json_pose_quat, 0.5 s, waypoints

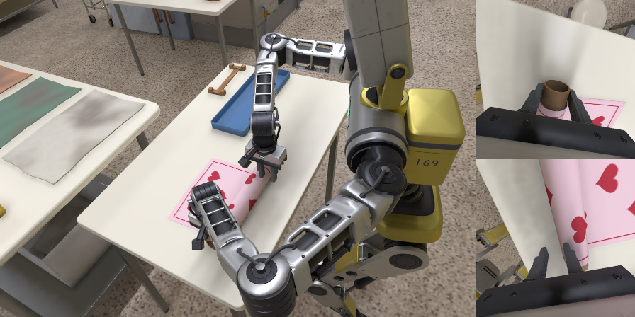R 322 24 880, 0 -1 -100, 96 -27 0, 30. L 424 255 853, 8 -3 -100, 96 -26 9, 47. Base. Camera 137 688 1668, 27 -65 -71, -96 -25 -13
{"right": {"position": [0.322, 0.024, 0.880], "rotation": [0.003, 0.797, 0.604, -0.003], "gripper": 0.030}, "left": {"position": [0.424, 0.255, 0.853], "rotation": [0.036, 0.793, 0.608, 0.025], "gripper": 0.047}, "base": [0.000, 0.000, 0.000]}

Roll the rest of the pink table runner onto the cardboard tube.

{"right": {"position": [0.322, 0.024, 0.879], "rotation": [0.000, 0.796, 0.605, -0.001]}, "left": {"position": [0.424, 0.254, 0.853], "rotation": [0.038, 0.795, 0.605, 0.021], "gripper": 0.058}, "base": [-0.001, 0.000, 0.000]}
